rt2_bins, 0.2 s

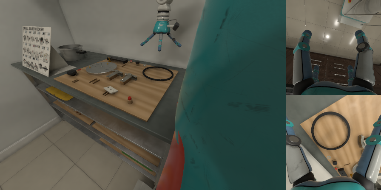R 329 -628 170, 0 -1 -100, 94 34 0, 126, tips 0 -104 100, 104 0 100, 0 103 101, -102 0 102. L 300 298 160, 0 0 -100, -50 -87 0, 126, tips 0 73 123, 73 0 123, 0 -73 123, -73 0 123. Base. Head -60 38. Camera 119 -75 296, 39 -68 -62, -87 -50 0

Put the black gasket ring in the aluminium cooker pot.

0 128 127 125 128 128 128 0 128 130 130 125 128 131 128 125 131 131 128 130 128 128 128 128 128 128 0 128 128 128 128 128 128 128 128 128 128 128 128 128 128 128 128 128
